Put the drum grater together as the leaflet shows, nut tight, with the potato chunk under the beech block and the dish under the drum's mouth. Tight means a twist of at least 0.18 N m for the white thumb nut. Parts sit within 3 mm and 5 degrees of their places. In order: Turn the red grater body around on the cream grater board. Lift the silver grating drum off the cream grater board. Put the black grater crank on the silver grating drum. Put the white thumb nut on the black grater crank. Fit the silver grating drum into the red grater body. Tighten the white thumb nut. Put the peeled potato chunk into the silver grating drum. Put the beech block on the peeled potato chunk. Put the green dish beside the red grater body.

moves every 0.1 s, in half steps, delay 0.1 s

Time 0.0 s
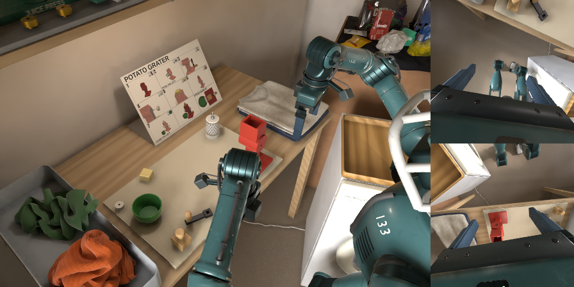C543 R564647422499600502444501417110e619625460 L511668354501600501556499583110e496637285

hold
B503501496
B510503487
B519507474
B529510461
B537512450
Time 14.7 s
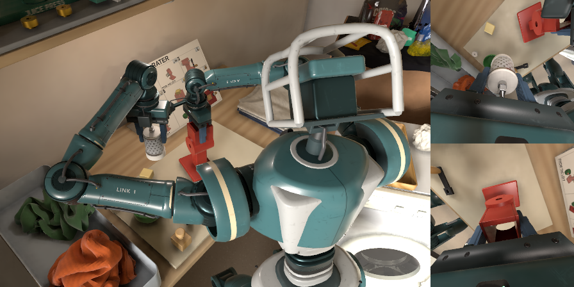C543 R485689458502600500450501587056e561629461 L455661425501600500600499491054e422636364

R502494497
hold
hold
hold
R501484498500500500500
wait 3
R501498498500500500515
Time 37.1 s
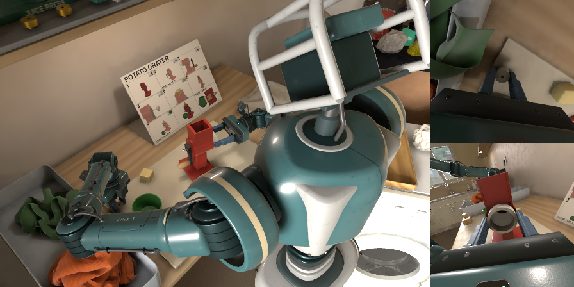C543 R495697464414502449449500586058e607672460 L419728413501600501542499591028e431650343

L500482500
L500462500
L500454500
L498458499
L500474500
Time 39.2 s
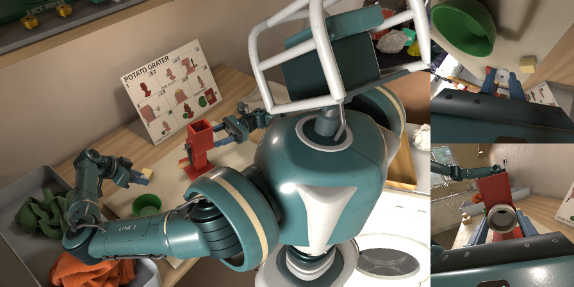C543 R495697464414502449449500586058e607672460 L443710428561572534439515578028e433655341

L544478531475458433500
L545476530473462432500
L543476529470468432500
L541478529469474431500
L539478531465480429500
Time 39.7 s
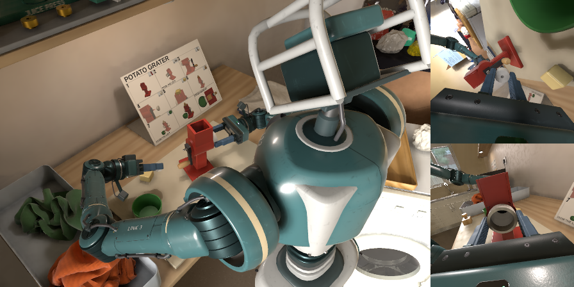C543 R495696464414502449449500586058e607672460 L456703437582535545445572543028e438663346

L541478532466484432500
L544478531471488442500
L543484529478492457500
L533490522489496476500
L523498515
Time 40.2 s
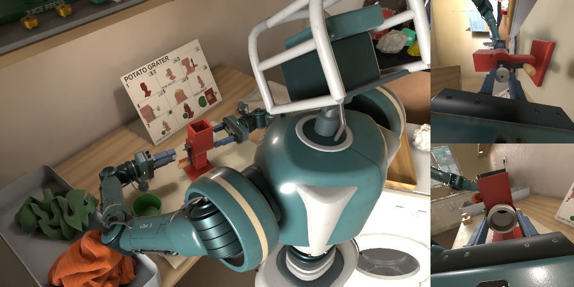C543 R495697464414502449449500586058e607672460 L468697445586503550488598515028e446670354

L512500508
L503500502500500500500
hold
hold
L503500502e497494501
L508502506
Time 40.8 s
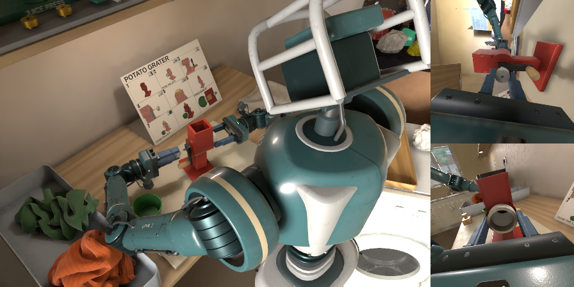C543 R495697464414502449449500586058e607672460 L470697447586501551490598514028e448671355

L512500508
L517500511
L517500511
L513502509
L515500510
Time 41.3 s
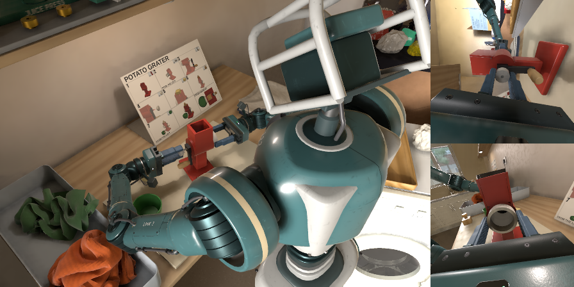C543 R495697464414502449449500586058e607671460 L473697449586501551490598514028e448671356

L516500508
L514500507
hold
hold
L512500508
hold
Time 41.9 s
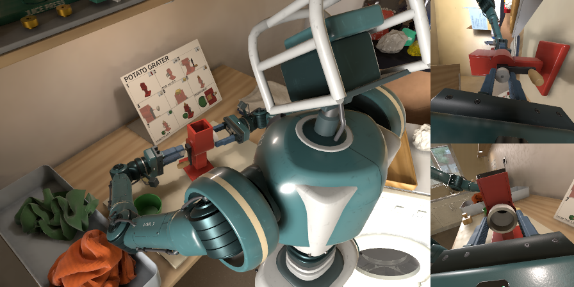C543 R496697464414502449449500586058e607671460 L474697450586501551490598514028e449672356

L512498508
hold
L513498506
L512498503
L513500502
L513502502
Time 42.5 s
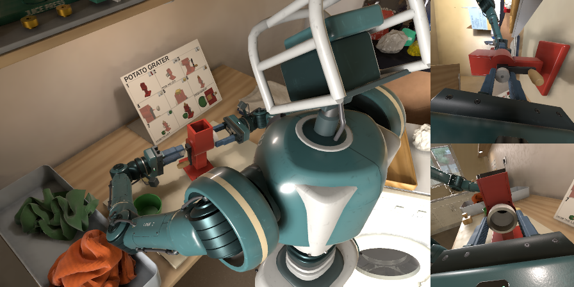C543 R496697464414502449449500586058e607671460 L474697450586502551489598514028e449672356

L512502503
L513504506
L512504508
hold
L511502509
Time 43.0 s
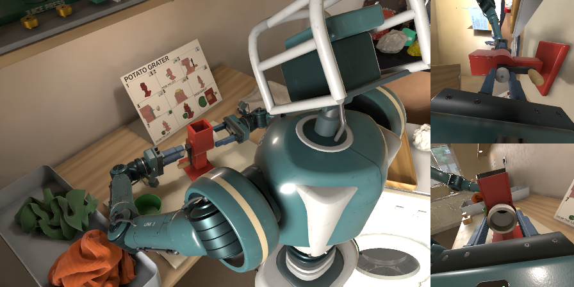C543 R496697464414503449449500586058e607671460 L474697449586501551490598515028e449672356

L510500507
hold
L511500505
hold
L503502499
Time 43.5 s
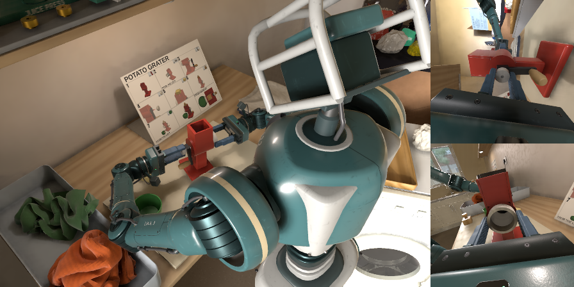C543 R495697464414502449449500586058e606671460 L475697450586501551490598515028e449672357

hold
hold
R497498498464500478500 L503502499541500525500
R497498498429500458500 L502502501584500551500
R497498498417502452500 L502502501597500560500
R498498496415500451500 L503502499597500560500
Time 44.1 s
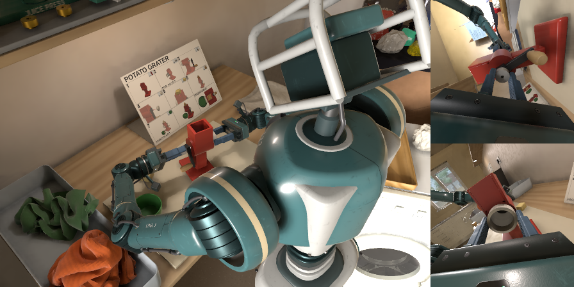C543 R495697464414502448453539579058e606670462 L475698450586500551469580551028e451673357

R498498499413500450500 L503504499602500560500
R498498499415500451500e495476518 L502504501600500559500
R498498499417500452500 L502502501597500560500
R498496496417500452500 L501504498597500560500
R498496496414500453500 L502504501600500559500
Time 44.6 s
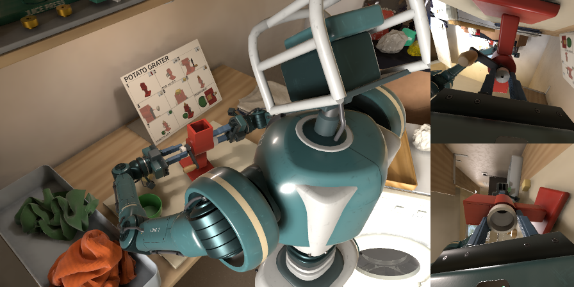C543 R495697465414500448488597520058e606664466 L475699451586499552449482584028e454677357

R497496498414500453500 L502504501597500560500
R497496498414498453500 L502504501597500560500e507504504
R497496498414498453500 L501504503597500560500
R497496498414500453500 L501502503599500561500
R497496498422500455500e488480514 L501504503592500556515
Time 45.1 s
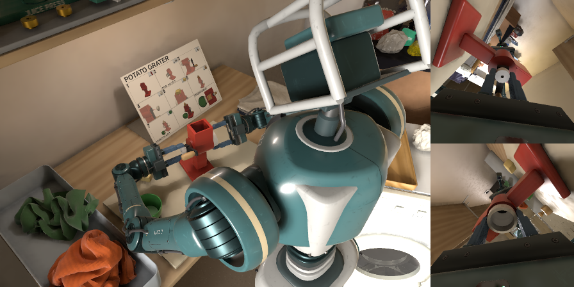C543 R495698464414499450532577444058e604660469 L474699452586498550484404524028e458679358

R497496498453498474500 L501502503556500535509
R497498498482498491500
L498500499
R497498498506500506500 L498500499494500498500
R497498498541500525500 L498502499464500478500
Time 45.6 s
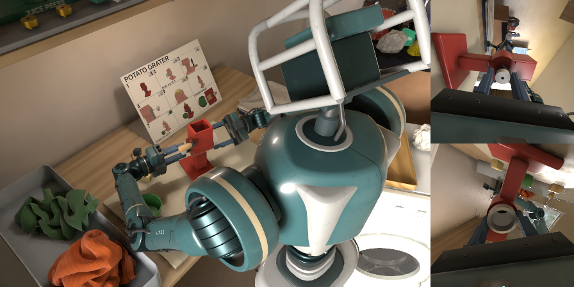C543 R495698464414498450543552426058e603657471 L474699453587499550504401490037e459679359

R497498498579500547500 L500500500431498459500
R497498498596500558500 L501500498415500451500e488494492
R497500498597500560500 L499500497414500448500
R498500496599500561500 L498500499413500450500
R498500496599500561500e504520486 L500500500413500450500
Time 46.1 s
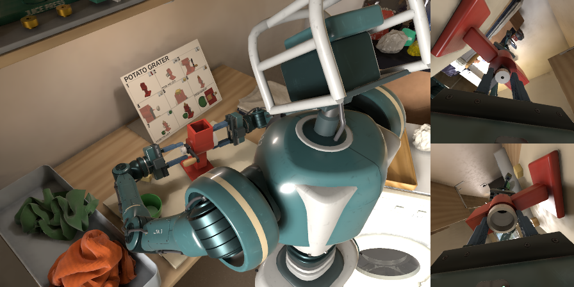C543 R495698465415499448507599488058e605661468 L474700452586499551467422554037e457679358

R499498497600500559500 L500498500414500448500
R498500499600500559500 L499500497413500447500
R498500499597500560500 L498502499413500450500e486490496
R498500499597500560500 L498500499415500451500
R498500499598500558500 L500498500413500450500
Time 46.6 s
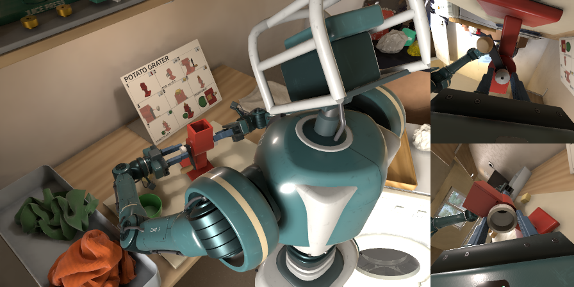C543 R495697464415501448458557571058e606667464 L475699451586500551449508586037e455677357

R498500499598500558500 L500500500414500448500
R497500501597500560500e497520483 L500500500414498448500
R497500501596500558500 L500500500415500451500
R497498501597500557500 L500500500415500451500e487486501
R497498501590500552500 L500500500420500454482
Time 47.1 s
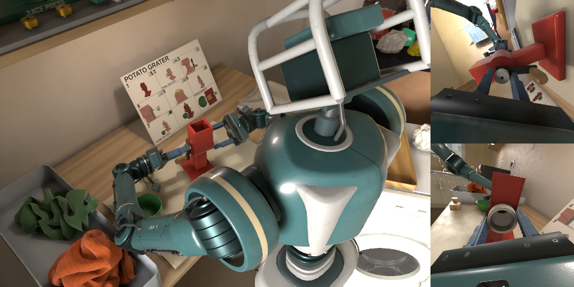C543 R495697463414502449454453576058e606673459 L475698450586501551473586544037e452675357

R497498501556500535500 L500500500451500470500
R498500499520502513500 L500500500483500489500
L500502500
R497498501492500497500 L500502500507500504500
R497498501456500476500 L500502500538500523500
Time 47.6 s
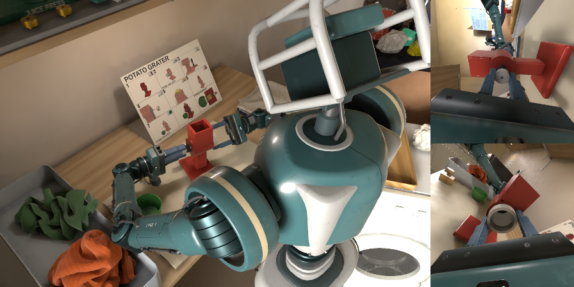C543 R496697463413503450467422553058e606676456 L475697450586501551490598515028e451673357

R496498499418502453500 L500502500569500541500
R497498498402502445500 L500502500582500550500
R497498498401500444500 L500502500587500550500e506508499
R497498501401500444500 L500502500585500549500
R497498498400500441500e499472523 L500500500586500552500
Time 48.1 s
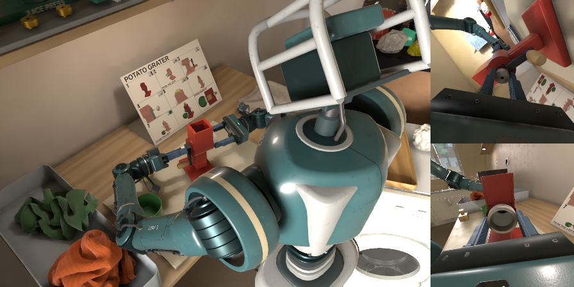C543 R495697464414502448449512585058e606672460 L475698450586500552454547575028e453676357

R498498499400500441500 L500500500586500552500
R499498497400500441500 L500502500587500550500
R499498497398500440500 L500502500587500550500
R498498499399500443500 L500500500584500551500
R498498499401500444500 L500500500586500552500e504500505
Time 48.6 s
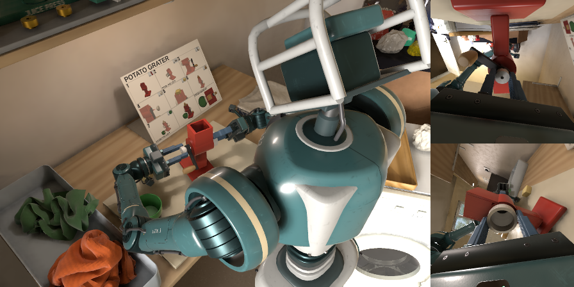C543 R495697464414500448478590538058e606666465 L475699451586499552452464580028e456678357

R498496499402500445500 L499502502586500552500
R498496499401500444500e490474519 L497502501586500552500
R498496499401498444500 L498502499586500552500
R498496499402498445500 L498500499586500552500
R498496499407500448500 L498502499581500549515
